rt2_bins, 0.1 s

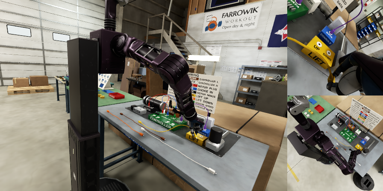R 356 -444 95, -2 -16 -99, 99 -14 0, 3, tips 12 28 104, 13 49 106, 6 38 52, -8 36 47, -18 35 43. Base. Camera -326 -779 463, 63 74 -24, 77 -63 8

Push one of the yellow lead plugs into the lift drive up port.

0 132 134 133 142 126 122 255 128 128 128 128 128 128 128 128 128 128 128 128 128 128 128 128 128 128
